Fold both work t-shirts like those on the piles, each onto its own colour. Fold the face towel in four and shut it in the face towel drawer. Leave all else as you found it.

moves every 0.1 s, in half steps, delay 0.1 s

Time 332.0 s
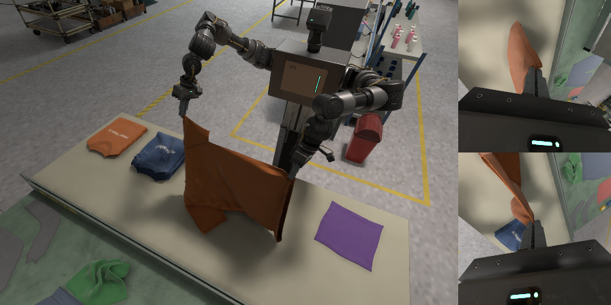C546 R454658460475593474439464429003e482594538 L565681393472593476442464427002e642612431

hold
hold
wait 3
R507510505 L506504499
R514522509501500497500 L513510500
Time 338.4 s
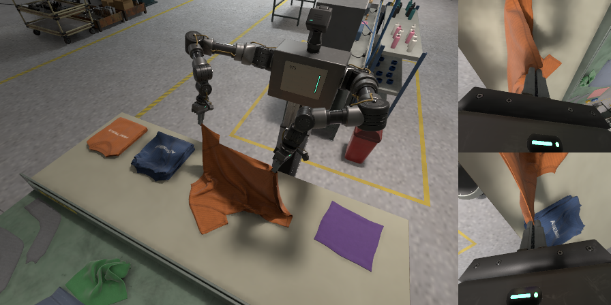C546 R463719522487598483436479426003e457633589 L557715431471595488438472426002e635630428

L498500501
hold
hold
hold
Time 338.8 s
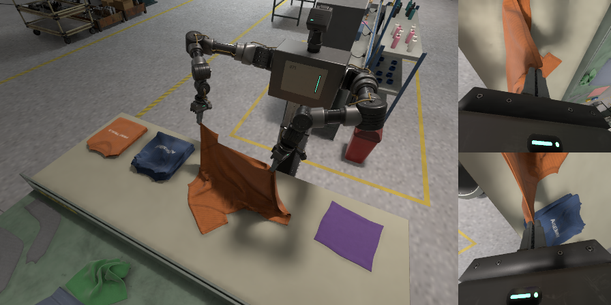C546 R463719522487598483436479426003e457633589 L557715431471595488439472426002e634630428

hold
hold
hold
hold
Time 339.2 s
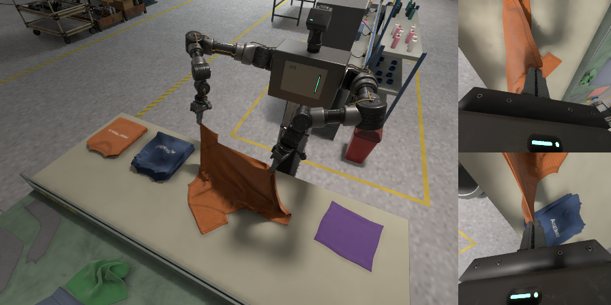C546 R463719523487598483436479426003e457633589 L556715431471595488439472426002e634630428

hold
hold
hold
hold
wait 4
